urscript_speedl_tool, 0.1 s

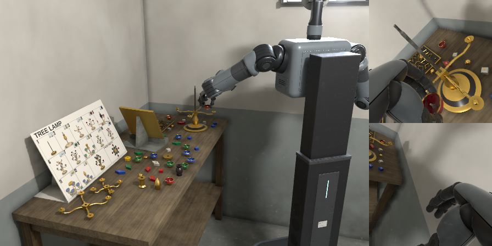R 629 559 2075, -14 99 9, -54 -15 83, 59, tips 17 9 123, 27 84 125, 6 84 124, -13 40 66. L 131 627 2071, -1 100 0, 86 1 -52, 32, tips 16 -23 123, 26 -71 125, 6 -72 124, -13 -42 57. Base. Camera 810, -1 34 94, 100 2 0

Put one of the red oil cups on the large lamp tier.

speedl(in_tool([0.000, 0.000, 0.000, 0.00, 0.00, 0.00]), a=5) # right
rq_move(99) # right
set_thumb([0.000, 0.000, 0.000]) # right
set_index([0.000, 0.000, 0.000]) # right
set_middle([0.000, 0.000, 0.000]) # right
set_ring([0.000, 0.000, 0.000]) # right
speedl(in_tool([0.147, 0.029, -0.016, 0.00, 0.00, 0.00]), a=5) # left
rq_move(210) # left
set_thumb([0.000, 0.000, 0.000]) # left
set_index([0.000, 0.000, 0.000]) # left
set_middle([0.000, 0.000, 0.000]) # left
set_ring([0.000, 0.000, 0.000]) # left
set_base([0.000, 0.000, 0.00])
